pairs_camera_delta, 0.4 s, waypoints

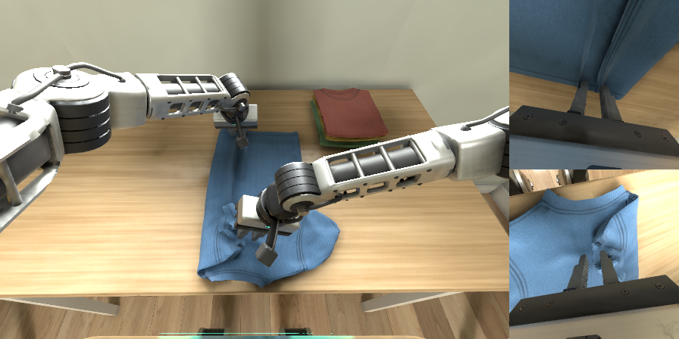R -14 140 508, -37 54 75, -93 -22 -30, 22. L -48 -113 696, 0 23 97, -100 0 0, 22. Base. Head 0 54. Camera 1324, 0 -58 -81

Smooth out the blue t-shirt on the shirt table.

R: position x=+4 y=-2 z=-2 rotation rx=+0.0 ry=+0.6 rz=-1.1 grip=+3 | L: position x=+5 y=+0 z=-1 rotation rx=+0.5 ry=+0.0 rz=+0.0 grip=+3 | base forward=+0 left=+0 turn_left=+0.0
